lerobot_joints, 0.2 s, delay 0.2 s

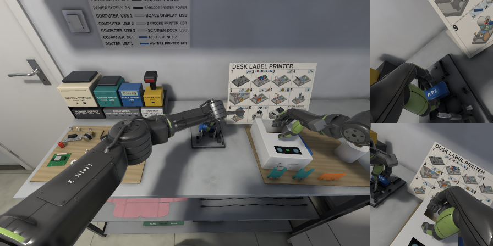R joints 61 85 -67 112 73 -33 31, 498 -354 969, 23 25 -94, 96 9 25, 30, tips 15 24 124, 21 69 126, 4 69 125, -12 70 122, -28 72 109. L joints 77 -13 -92 44 41 -67 73, 627 -107 860, 6 4 -100, -99 -8 -6, 23, tips 14 -27 124, 25 -65 126, 6 -66 125, -10 -43 56, -22 -42 51. Torso joints 406. Base. Head 0 44. Camera 105 -4 1379, 72 0 -69, 0 -100 0
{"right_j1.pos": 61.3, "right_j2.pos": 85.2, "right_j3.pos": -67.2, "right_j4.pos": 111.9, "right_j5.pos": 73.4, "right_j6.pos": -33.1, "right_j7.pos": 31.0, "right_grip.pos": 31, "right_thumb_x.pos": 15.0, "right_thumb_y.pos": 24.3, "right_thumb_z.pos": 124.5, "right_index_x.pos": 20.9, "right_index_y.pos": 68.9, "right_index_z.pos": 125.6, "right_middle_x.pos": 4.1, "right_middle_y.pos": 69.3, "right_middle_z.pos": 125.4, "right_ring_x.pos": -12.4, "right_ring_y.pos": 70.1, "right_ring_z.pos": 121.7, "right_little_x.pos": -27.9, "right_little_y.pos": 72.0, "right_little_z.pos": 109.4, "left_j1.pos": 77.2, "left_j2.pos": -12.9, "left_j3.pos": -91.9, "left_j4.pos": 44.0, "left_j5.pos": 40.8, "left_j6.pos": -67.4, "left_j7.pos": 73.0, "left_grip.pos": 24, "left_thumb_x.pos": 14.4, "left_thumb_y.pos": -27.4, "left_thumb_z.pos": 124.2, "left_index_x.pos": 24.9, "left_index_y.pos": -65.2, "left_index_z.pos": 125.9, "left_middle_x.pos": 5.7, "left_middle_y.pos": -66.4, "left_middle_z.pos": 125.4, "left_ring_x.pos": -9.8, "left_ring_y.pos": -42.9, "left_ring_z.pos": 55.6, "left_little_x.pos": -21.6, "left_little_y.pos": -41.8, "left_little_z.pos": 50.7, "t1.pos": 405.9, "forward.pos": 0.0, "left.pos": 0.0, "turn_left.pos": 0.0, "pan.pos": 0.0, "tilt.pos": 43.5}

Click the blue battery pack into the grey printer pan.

{"right_j1.pos": 61.3, "right_j2.pos": 85.3, "right_j3.pos": -67.2, "right_j4.pos": 111.9, "right_j5.pos": 73.4, "right_j6.pos": -33.1, "right_j7.pos": 31.0, "right_grip.pos": 31, "right_thumb_x.pos": 15.1, "right_thumb_y.pos": 24.0, "right_thumb_z.pos": 124.5, "right_index_x.pos": 20.9, "right_index_y.pos": 69.1, "right_index_z.pos": 125.6, "right_middle_x.pos": 4.1, "right_middle_y.pos": 69.2, "right_middle_z.pos": 125.4, "right_ring_x.pos": -12.4, "right_ring_y.pos": 69.7, "right_ring_z.pos": 121.7, "right_little_x.pos": -27.6, "right_little_y.pos": 71.6, "right_little_z.pos": 109.3, "left_j1.pos": 77.1, "left_j2.pos": -12.8, "left_j3.pos": -91.9, "left_j4.pos": 44.4, "left_j5.pos": 40.7, "left_j6.pos": -67.5, "left_j7.pos": 73.3, "left_grip.pos": 39, "left_thumb_x.pos": 15.2, "left_thumb_y.pos": -19.4, "left_thumb_z.pos": 124.3, "left_index_x.pos": 24.1, "left_index_y.pos": -74.0, "left_index_z.pos": 126.0, "left_middle_x.pos": 6.0, "left_middle_y.pos": -74.1, "left_middle_z.pos": 125.5, "left_ring_x.pos": -9.8, "left_ring_y.pos": -41.9, "left_ring_z.pos": 59.6, "left_little_x.pos": -21.6, "left_little_y.pos": -40.8, "left_little_z.pos": 53.7, "t1.pos": 405.9, "forward.pos": -0.2, "left.pos": -0.1, "turn_left.pos": 0.0, "pan.pos": 0.2, "tilt.pos": 43.5}
